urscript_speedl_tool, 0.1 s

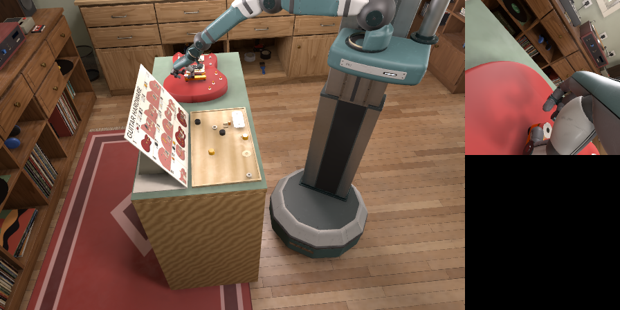R -250 805 1293, 2 97 23, -100 0 9, 17, tips 17 24 106, 17 70 108, 6 44 74. Base. Camera 1728, -2 72 69, 100 2 0

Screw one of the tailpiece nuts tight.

speedl(in_tool([-0.044, -0.016, 0.009, 0.08, 0.31, 0.52]), a=5)
rq_move(223)
set_thumb([0.000, 0.040, -0.010])
set_index([0.010, -0.040, -0.020])
set_middle([0.000, 0.000, 0.000])
set_base([0.000, 0.000, 0.00])
